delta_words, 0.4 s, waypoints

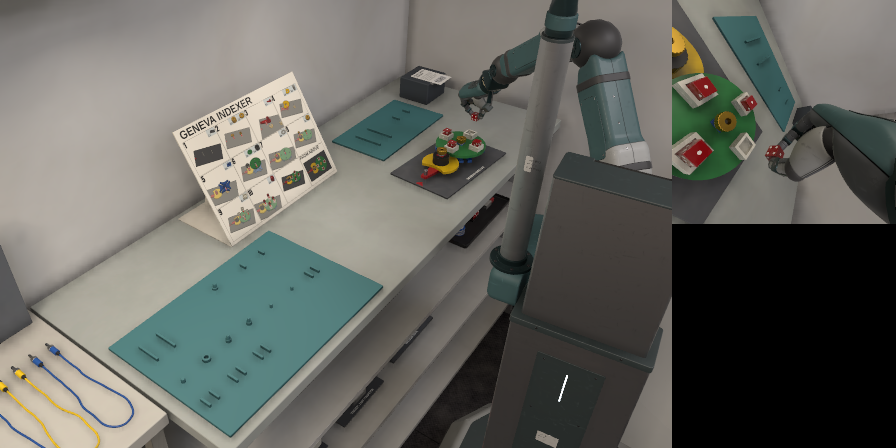R 396 845 1654, 30 90 32, -72 0 69, 6, tips 15 32 124, 16 61 125, 7 45 63. Base. Camera 960, 0 60 80, 100 1 0

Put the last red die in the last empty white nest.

R left 12 down 18 near 17 tipaway 0 close 6t500508498i501492497m500500500 B500500500
